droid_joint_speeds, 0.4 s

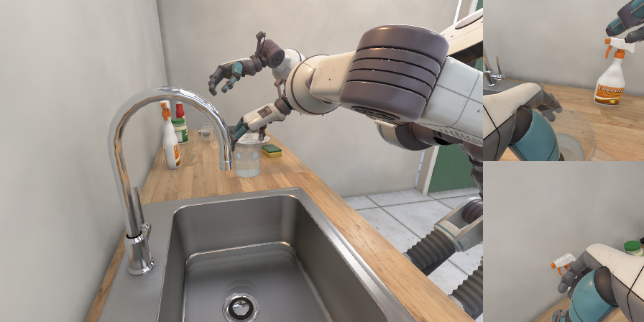R joints 149 80 -87 116 -108 58 -77, 752 -373 310, 53 62 -57, 76 -65 0, 30, tips 22 33 153, 30 83 155, 6 83 155. L joints 146 5 -96 108 59 -82 144, 672 -293 129, 24 -50 -83, -91 -42 -1, 119, tips 21 13 152, 30 -132 152, 6 -124 156. Torso joints 305. Camera 827 574 393, -14 -92 -36, -99 17 -3

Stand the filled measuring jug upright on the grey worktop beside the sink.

[0.00, 0.00, 0.00, 0.00, 0.00, 0.00, 0.00, 0.75, 0.000, 0.000, 0.000, 0.000, 0.000, 0.000, 0.000, 0.000, 0.000, -0.01, 0.00, -0.01, -0.01, -0.01, 0.00, 0.00, 0.08, 0.001, 0.075, -0.013, 0.003, -0.050, -0.012, -0.007, -0.055, 0.002, 0.000]
